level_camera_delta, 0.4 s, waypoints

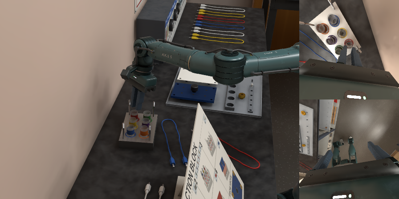R 780 562 1644, 0 100 0, 94 0 35, 110. L -31 803 1271, -14 99 -11, -63 0 78, 14. Base. Camera 889, 1 52 85, 100 -2 0

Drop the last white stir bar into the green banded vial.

R500500500 L531465523505501494500 B500500500
